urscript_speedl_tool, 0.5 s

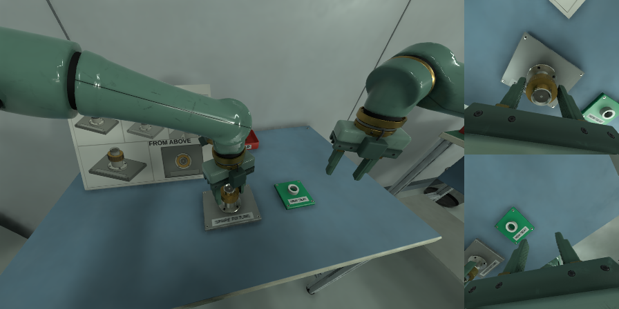R 271 270 263, 0 100 0, 95 0 -30, 50. L -7 342 251, 0 100 0, 86 0 51, 58. Base. Camera 402, 0 64 77, 100 0 0

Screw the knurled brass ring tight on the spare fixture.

speedl(in_tool([0.000, 0.000, 0.000, 0.00, 0.00, 0.00]), a=5) # right
rq_move(139) # right
speedl(in_tool([0.001, 0.000, -0.001, 0.00, 0.00, 0.00]), a=5) # left
rq_move(165) # left
set_base([0.000, 0.000, 0.000])
